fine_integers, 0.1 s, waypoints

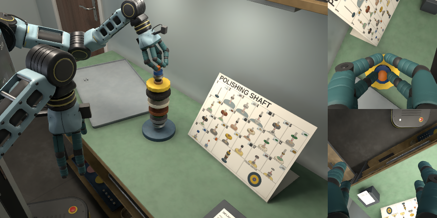R 339 -333 352, 0 0 -100, 0 100 0, 112, tips 19 -66 131, 19 66 131, -19 66 131, -19 -66 131. L 626 76 333, 38 -33 -87, -65 -76 0, 0, tips 19 10 128, 19 -6 127, -19 -14 130, -19 15 131. Base. Camera 453 -816 812, 16 78 -60, 98 -20 0
33907,-33297,35235,1,-31395,-17,11170,1859,-6585,13115,1857,6570,13121,-1857,6570,13121,-1857,-6570,13121,62623,7649,33331,26890,-10008,7228,17,1862,993,12825,1857,-644,12731,-1857,-1405,13044,-1857,1505,13065,0,0,0

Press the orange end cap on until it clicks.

33904,-33263,35239,-4,-31414,-2,11170,1859,-6583,13116,1857,6567,13123,-1857,6567,13122,-1857,-6567,13122,62591,7637,33612,26917,-10045,7174,0,1862,415,12617,1857,253,12353,-1857,394,12278,-1857,-403,12249,-14,12,0
